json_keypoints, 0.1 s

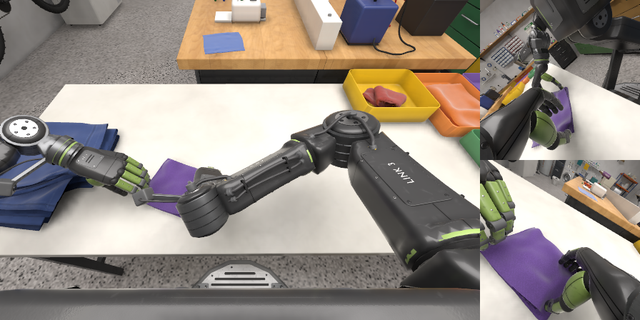R 320 100 20, 3 17 -99, 100 -7 2, 78, tips 15 1 125, 21 93 125, 4 94 125, -12 90 122, -28 90 109. L 314 270 51, -6 -29 -96, 20 93 -29, 42, tips 15 -19 124, 21 -75 125, 4 -76 125, -13 -76 122, -27 -78 109. Base. Head 0 55. Camera 93 3 509, 57 0 -82, 0 -100 0
{"right": {"points": [316.9, 79.6, 138.0, 271.5, 103.2, 19.0, 369.0, 96.7, 20.5], "thumb": [14.9, 0.6, 125.0], "index": [21.0, 93.2, 125.4], "middle": [4.0, 93.6, 125.3], "ring": [-12.1, 89.7, 121.9], "little": [-27.5, 90.4, 108.8]}, "left": {"points": [321.5, 304.1, 165.7, 320.0, 298.7, 41.9, 307.5, 241.0, 60.0], "thumb": [15.3, -18.9, 124.3], "index": [20.6, -75.3, 125.2], "middle": [3.8, -76.0, 125.0], "ring": [-12.7, -75.9, 121.7], "little": [-27.0, -78.1, 109.3]}, "base": [0.0, 0.0, 0.000], "head": [-0.001, 0.961]}

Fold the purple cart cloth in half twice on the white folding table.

{"right": {"points": [316.4, 79.7, 136.8, 271.0, 103.3, 17.7, 368.7, 96.7, 19.4], "thumb": [14.9, -0.2, 124.7], "index": [20.9, 93.6, 125.9], "middle": [4.0, 94.2, 125.4], "ring": [-12.1, 89.0, 121.9], "little": [-27.5, 91.0, 108.5]}, "left": {"points": [321.1, 291.0, 163.4, 321.3, 292.6, 39.9, 308.2, 237.1, 53.1], "thumb": [15.3, -21.0, 124.4], "index": [20.6, -74.3, 125.2], "middle": [4.8, -76.0, 125.0], "ring": [-12.7, -72.6, 121.7], "little": [-27.0, -74.1, 109.3]}, "base": [-0.1, 0.0, 0.000]}
